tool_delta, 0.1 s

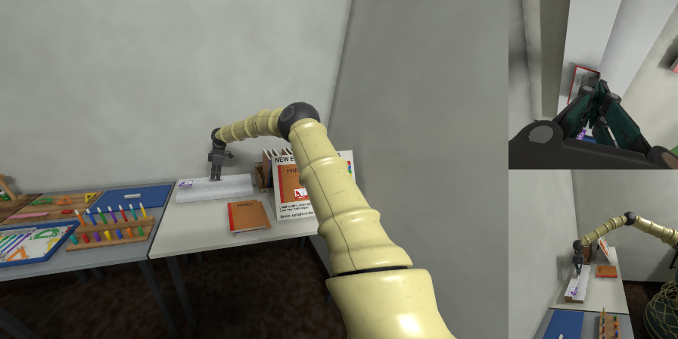R -214 501 861, -20 98 0, 17 3 -99, 0. Base. Head -29 28. Camera 606, 0 47 88, 100 0 0

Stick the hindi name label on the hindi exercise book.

R492498473500506500499 B500500500
